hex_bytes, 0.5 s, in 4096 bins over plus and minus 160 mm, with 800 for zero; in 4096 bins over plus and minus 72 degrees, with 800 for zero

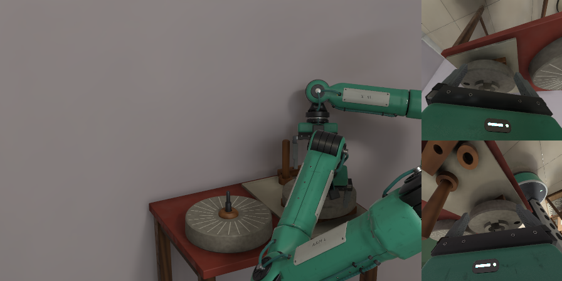R 280 829 1833, -4 91 -42, 100 0 -9, 110. L 260 832 1610, 3 91 42, -100 0 9, 110. Camera 921, -1 38 93, 100 3 0

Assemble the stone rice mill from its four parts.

79B8129F880080080000079181499C800800800000
